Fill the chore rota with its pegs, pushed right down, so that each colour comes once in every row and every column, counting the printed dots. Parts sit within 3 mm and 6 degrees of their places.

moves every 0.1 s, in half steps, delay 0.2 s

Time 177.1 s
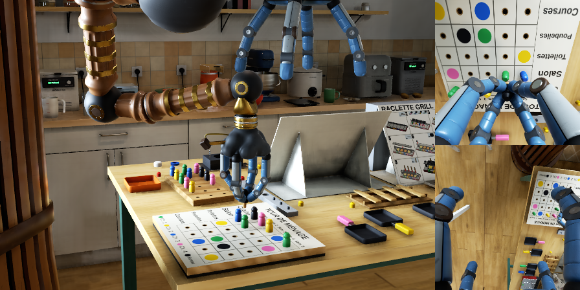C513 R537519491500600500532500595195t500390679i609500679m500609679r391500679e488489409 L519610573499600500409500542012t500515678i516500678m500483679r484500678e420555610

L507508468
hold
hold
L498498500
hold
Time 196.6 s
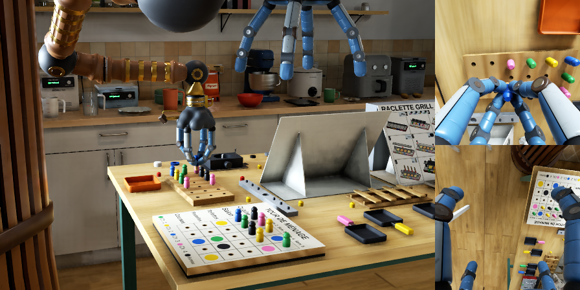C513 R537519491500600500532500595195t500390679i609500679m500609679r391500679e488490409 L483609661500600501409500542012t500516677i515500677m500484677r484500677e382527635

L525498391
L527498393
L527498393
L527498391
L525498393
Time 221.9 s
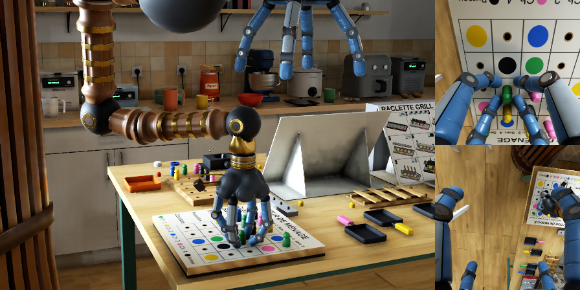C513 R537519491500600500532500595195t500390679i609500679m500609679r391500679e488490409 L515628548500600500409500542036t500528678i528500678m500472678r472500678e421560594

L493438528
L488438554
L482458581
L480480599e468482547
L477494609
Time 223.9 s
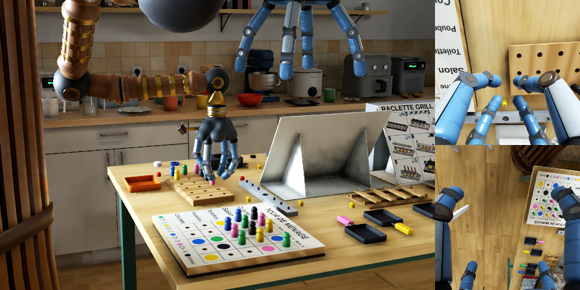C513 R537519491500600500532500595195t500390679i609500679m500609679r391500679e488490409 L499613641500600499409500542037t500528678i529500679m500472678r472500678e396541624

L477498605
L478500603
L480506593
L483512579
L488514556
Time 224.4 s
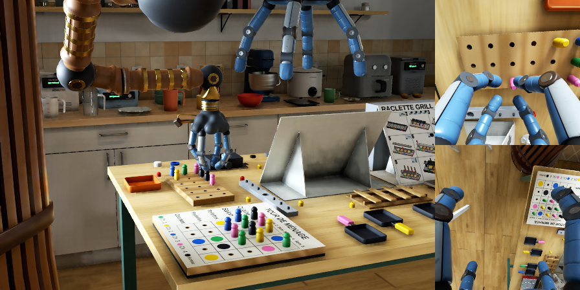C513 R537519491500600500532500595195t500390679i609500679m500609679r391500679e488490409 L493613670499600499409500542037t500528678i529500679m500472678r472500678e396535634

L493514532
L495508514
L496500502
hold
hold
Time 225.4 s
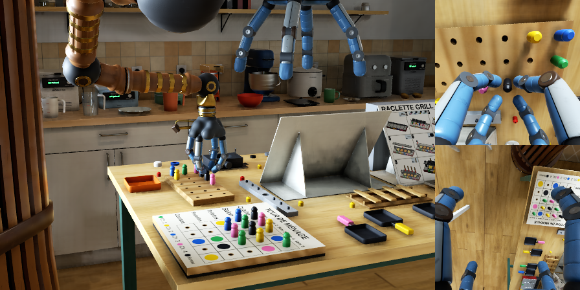C513 R537519491500600500532500595195t500390679i609500679m500609679r391500679e488490409 L491623684500600500409500542037t500528678i529500679m500472678r472500678e400533637

hold
hold
hold
Lt500498500i498500500m500502500r502500500
Lt500492500i492500500m500507500r508500500
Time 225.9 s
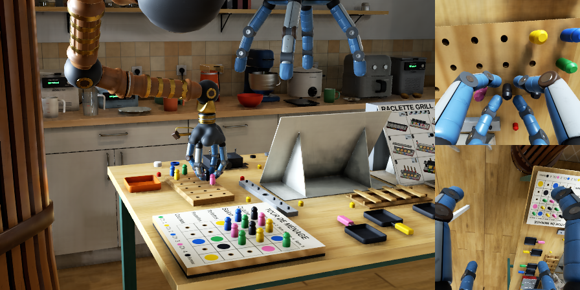C513 R537519491500600500532500595195t500390679i609500679m500609679r391500679e488490408 L491627684500600500409500542037t500528678i529500679m500472678r472500678e400534636

Lt500489500i489500500m500511500r511500500
Lt500489500i488500500m500511500r512500500
Lt500494497i490500495m500510495r510500495
Lt500501500i498500500m500501500r502500500
Lt500491496i487500494m500513494r512500494
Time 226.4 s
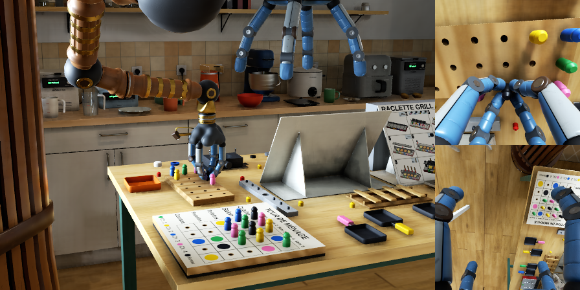C513 R537519491500600500532500595195t500390679i609500679m500609679r391500679e488490409 L491627684500600500409500542016t500517679i518500679m500482679r482500679e400534636

Lt500481490i474499484m500526485r525500485
L498494498t500473482i462500471m500538472r537500472
L496476498t500476484i466500475m501534475r534500475
L496454498t500479486i469501478m501531478r531500478
L501430488t500480488i471501480m501530480r529499480
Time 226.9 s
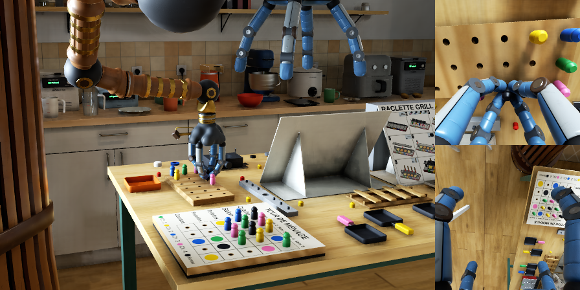C513 R537519491500600500532500595195t500390679i609500679m500609679r391500679e488490409 L491626684500600500409500542012t500515678i516500678m499484678r484500678e400534636

L503418470t500481488i472501481m501529481r528499481
L509438438m502528481
L516470407t500482489i473501482m502527482r527499482
L521490389i474501483r526499483
L521496387
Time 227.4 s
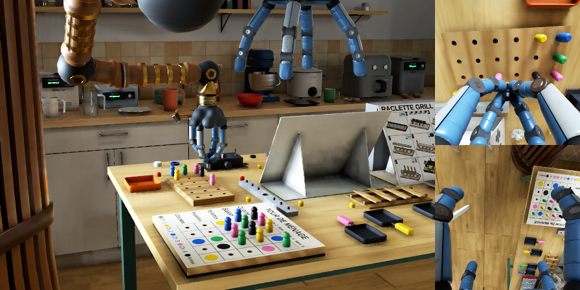C513 R537519491500600500532500595195t500390679i609500679m500609679r391500679e488490408 L493610674500600501409500542012t500515678i516500678m499483678r484500678e395532637

L519500389m501526483
L517500389t500483489
L519498389
L519498391m502526483
L519498389
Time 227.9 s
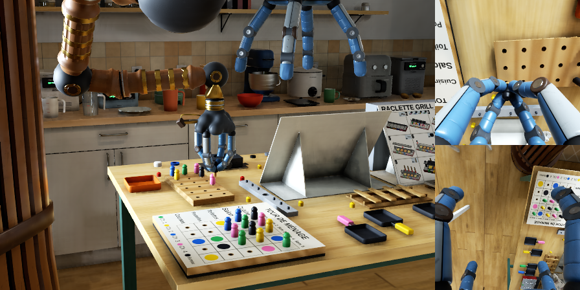C513 R537519491500600500532500595195t500390679i609500679m500609679r391500679e488490409 L498609644500600501409500542012t500515678i516500678m499483678r484500678e395539628

L519498389
L519500389
L519500391t500482489m502527482
L519498391
L519498391
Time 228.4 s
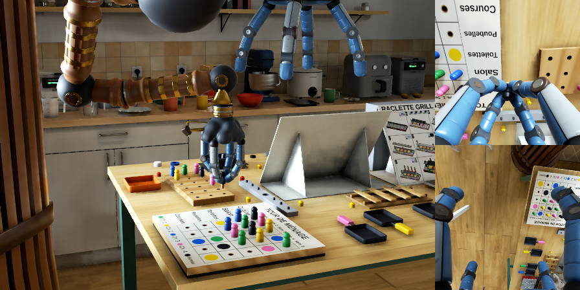C513 R537519491500600500532500595195t500390679i609500679m500609679r391500679e488490409 L504609614500600500409500542012t500515678i516500678m499484678r484500678e399546620

L519498389
L519498389
L519498389e548526464
L519498391
L519498391
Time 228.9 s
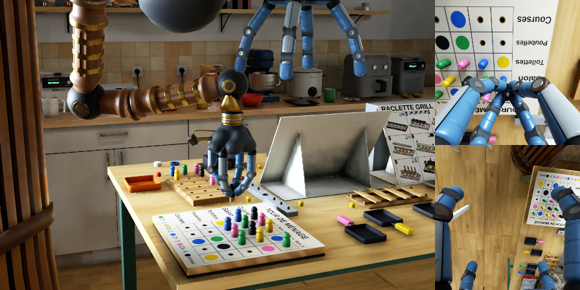C513 R537519491500600500532500595195t500390679i609500679m500609679r391500679e488490409 L510609584500600500409500542012t500515678i516500678m500484678r484500678e409553611

L519498389
L517498389
L519500393
L516502401
L514506415
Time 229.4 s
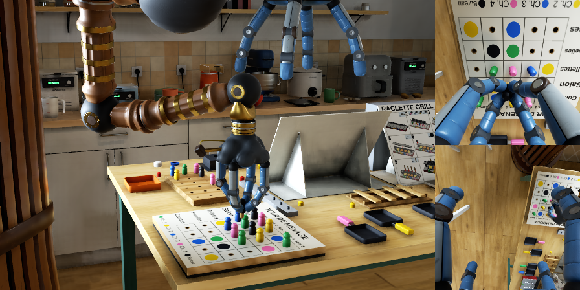C513 R537519491500600500532500595195t500390679i609500679m500609679r391500679e488490409 L516609554500600500409500542012t500515678i516500678m500484678r484500678e421559597

L509508438
L504510462
L501504482
L498500496
hold
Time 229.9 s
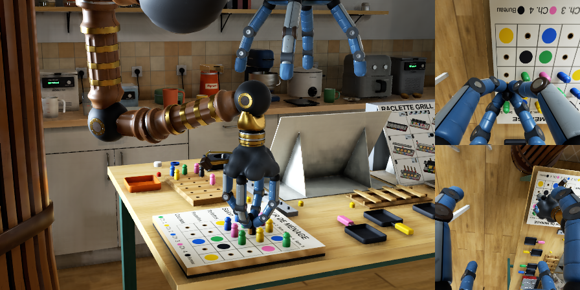C513 R537519491500600500532500595195t500390679i609500679m500609679r391500679e489490409 L519612537500600500409499542012t500515678i516500678m500484678r484500678e429563585

hold
L498520500
L498542500e502498510
L498546500i474502483
L498538500
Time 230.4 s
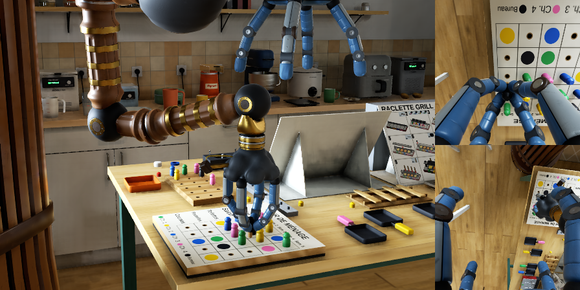C513 R537519491500600500532500595195t500390679i609500679m500609679r391500679e488490409 L519615537500600500409500542012t500515678i516500678m500484678r484500678e429563585

L496526500
L496518500
L496516500
L498516500
L498510500
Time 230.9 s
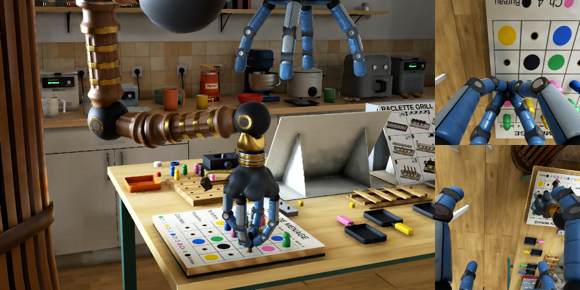C513 R537519491500600500532500595195t500390679i609500679m500609679r391500679e488490409 L519624537500600500409500542012t500515678i516500678m500484678r484500678e428562587

hold
hold
hold
L498506500
L498512500
L498510500
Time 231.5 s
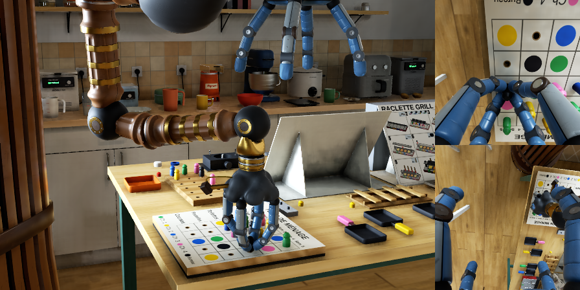C513 R537519491500600500532500595195t500390679i609500679m500609679r391500679e488490409 L519626537500600500409500542012t500515678i516500678m500484678r484500678e428562587

hold
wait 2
Lt500491495i486501493m501514492r514499493
Lt500499500i499500500m500501500r501500500
Lt500501500i501500500m500499500r499500500
Lt500501500i501500500m500499500r499500500
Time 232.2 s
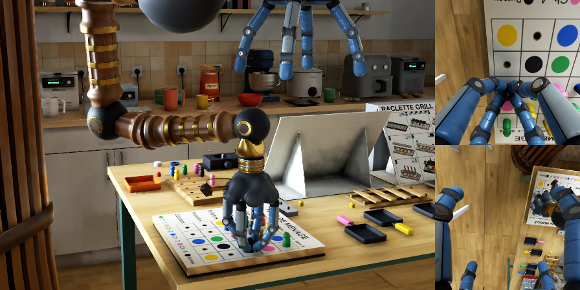C513 R537519491500600500532500595195t500390679i609500679m500609679r391500679e488490409 L519627537500600500409500542012t500516678i516501678m500484678r484500678e428562587

Lt500502499i501500499m500499499r498500499
Lt500502499i502500499m500498499r498500499
Lt500509500i509499500m500491500r490500500
Lt500510501i512499501m500488501
Lt500509501i510499501m500492501
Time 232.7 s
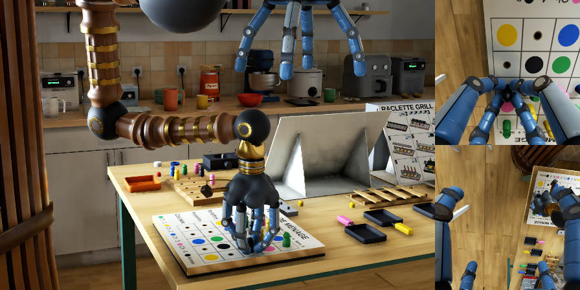C513 R537519491500600500532500595195t500390679i609500679m500609679r391500679e488490409 L519628537500600500409500542018t500519678i519501678m500481678r481500678e428562587

Lt500506501i507500501
L496486498t500504501r498500501
L498464498t500503501
L495444514t500499500i499500500
L490434540t500498500i498500500
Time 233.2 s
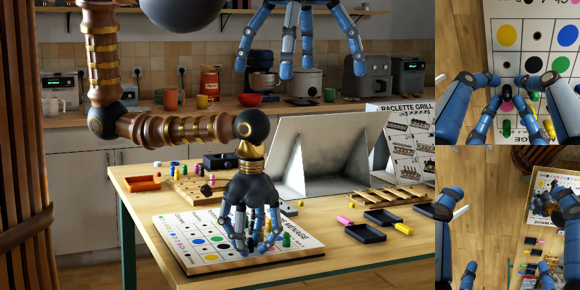C513 R537519491500600500532500595195t500390679i609500679m500609679r391500679e488490409 L519627537500600500409500542039t500530679i531500679m500472679r472500678e428562587

L485444567i497500500
L482470591t500499500e476488549
L479490605
L479498609
L479498607
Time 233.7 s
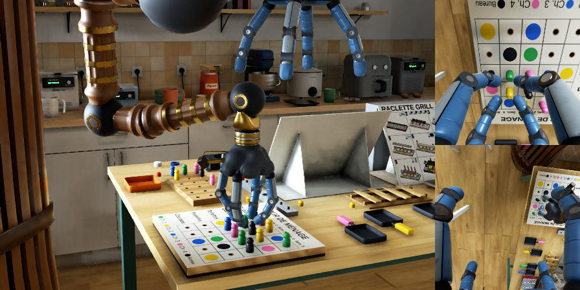C513 R537519491500600500532500595195t500390679i609500679m500609679r391500679e488490409 L517613550500600500409500542038t500529679i529500679m500471679r472500679e423560594

L479498605
L479498605e464476544
L477500605e466476545
L477500605e466476539
L479498607
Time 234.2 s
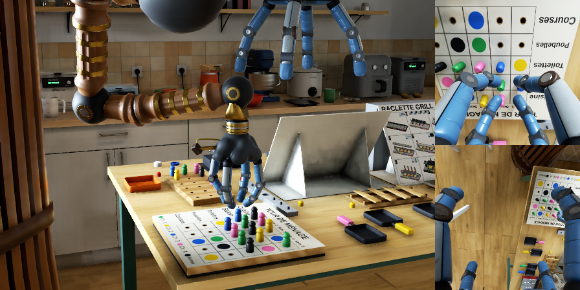C513 R537519491500600500532500595195t500390679i609500679m500609679r391500679e488489409 L512613580500600500409500542038t500529679i528500679m500471679r472500679e412554608

L479498607
L479498605
L479498605
L477498605
L477498605e483476531
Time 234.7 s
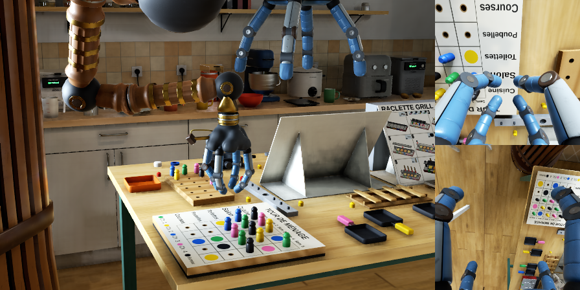C513 R537519491500600500532500595195t500390679i609500679m500609679r391500679e488489409 L507613606500600500409500542038t500529679i528500679m500471679r472500679e403548617

L477498605e487476533
L479498605
L479498605
L480498603
L480498603
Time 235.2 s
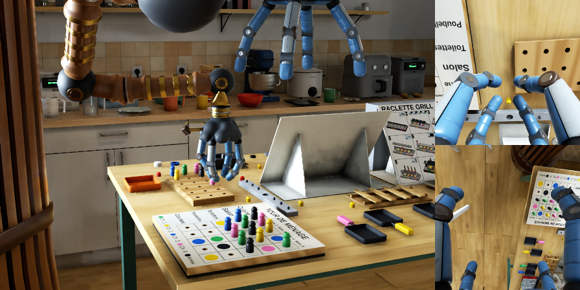C513 R537519491500600500532500595195t500390679i609500679m500609679r391500679e488490409 L502613638500600499409500542038t500529679i528500679m500471679r472500679e398542625

L480504599
L480510589
L485514567
L490514542
L493510522
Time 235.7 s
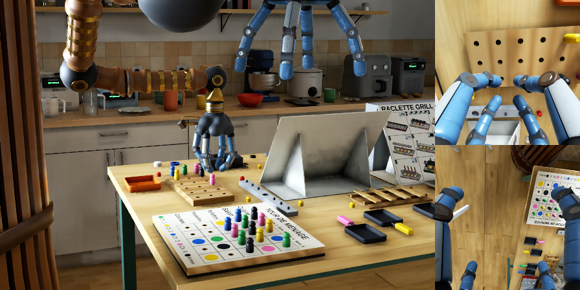C513 R537519491500600500532500595195t500390679i609500679m500609679r391500679e488490409 L497615666499600499409500542038t500529679i528500679m500471679r472500679e398536634

hold
hold
hold
hold
L498526500
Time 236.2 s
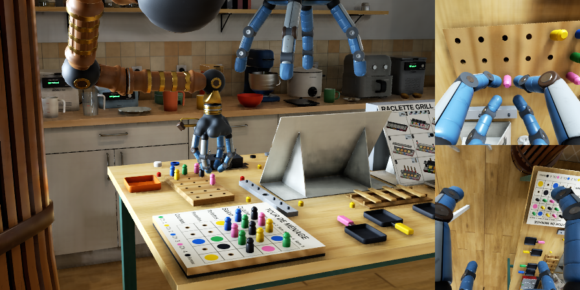C513 R537519491500600500532500595195t500390679i609500679m500609679r391500679e488490408 L496617672500600500409500542038t500529679i528500679m500471679r472500679e399535635

L498550500
L498546498
L496528498
L496512498
hold
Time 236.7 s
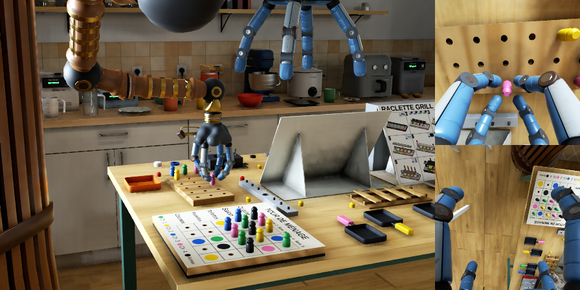C513 R537519491500600500532500595195t500390679i609500679m500609679r391500679e488490409 L496625672500600500409500542038t500529679i528500679m500471679r472500679e401536634

hold
hold
Lt500497500i497500500m500502500r503500500
Lt500491500i491500500m500508500r509500500
Lt500488500i488500500m500512500r513500500
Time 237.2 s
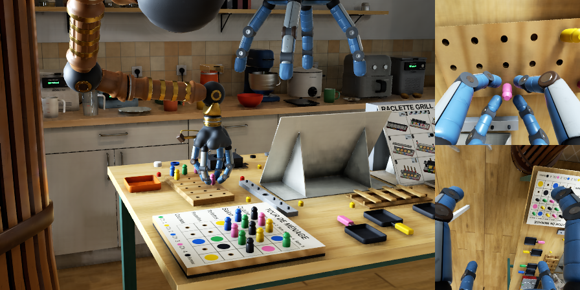C513 R537519491500600500532500595195t500390679i609500679m500609679r391500679e488490409 L496627672500600500409500542038t500529679i528500679m500471679r472500679e401537633

Lt500492500i489500500m500512500r508500500
Lt500493496i488500494m500511495r512500494
Lt500485491i478500486m500521487r523500486
L498496498t500481489i474500482m501525483r527499482
L498478498t500479487i470500479m501529480r531499479
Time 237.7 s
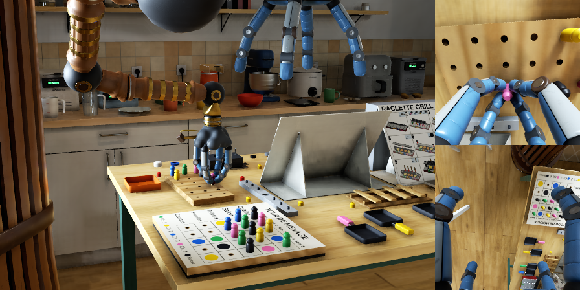C513 R537519491500600500532500595195t500390679i609500679m500609679r391500679e488490409 L496627672500600500409500542014t500517678i517500679m500483678r483501679e401537633

L498456498t500481488i471500481m501528481r530499480
L496430492t500486491i477501486m501522486r523500485
L497416478t500483490i475501484m501525484r526500483
L494436444t500485491i476501485m501523485r525500484
L492468412t500482489i473501482m501526482r528499481
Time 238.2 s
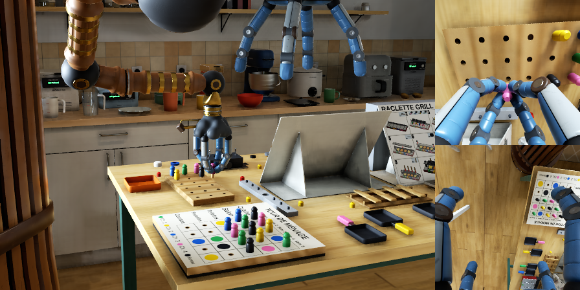C513 R537519491500600500532500595195t500390679i609500679m500609679r391500679e488490409 L496616671500600500409500542012t500515677i516500678m500483678r484500678e398535634

L495490394t500480487i470501479m501529480r530499479
L495496392t500479487i469501479m501530479r532499478
L493500392
L493500392
L493500392t500480487r531500478
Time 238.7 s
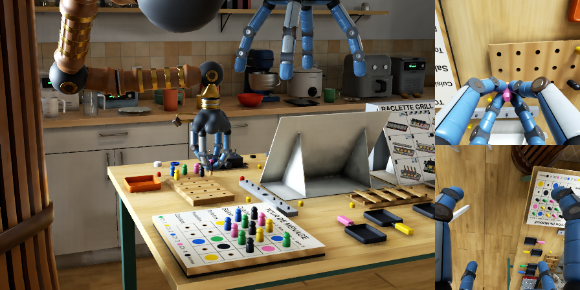C513 R537519491500600500532500595195t500390679i609500679m500609679r391500679e488490409 L495609647500600501409500542012t500515678i516500678m500483678r484500678e392537628

L493500394
L493500394
L493498392
L493498392i470501479m501529480r531499479
L493498394t500482489i473501482m501526483r528499482
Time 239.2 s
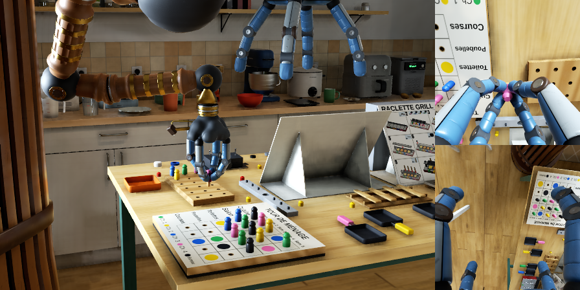C513 R537519491500600500532500595195t500390679i609500679m500609679r391500679e488490409 L493609618500600501409500542012t500515678i516500678m500484678r484500678e389541619

L495500396t500480487i470501479m501529480r531499479
L495500396e519516487
L492504404t500482489i473501483m501526483r528499482
L494508418t500480487i470501480m501529480r530499479
L495510442
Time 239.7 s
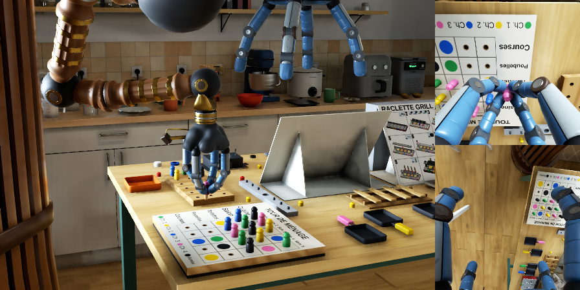C513 R537519491500600500532500595195t500390679i609500679m500609679r391500679e488489409 L492610589500600501409500542012t500515678i516500678m500483678r484500678e390545614

L496508462t500485491i477501486m501522486r524499485
L497504482t500487492i479501487m501520488r522499487
hold
hold
L498522498
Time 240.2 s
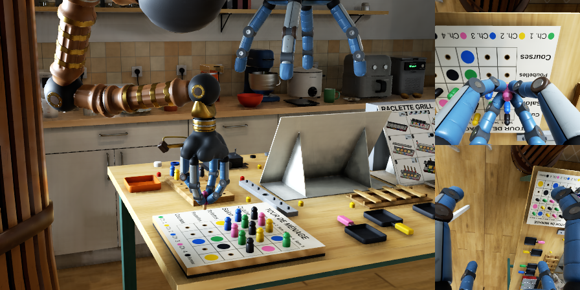C513 R537519491500600500532500595195t500390679i609500679m500609679r391500679e488489409 L492612578500600500409500542013t500515678i516500678m500483678r484500678e393547612

L498544498
L498546498
L498538500t500484490i476501485m501523485r525499484
L496528500t500482488i473501482m501526482r528499481
L496518498t500480487i470501480m501529480r531499479
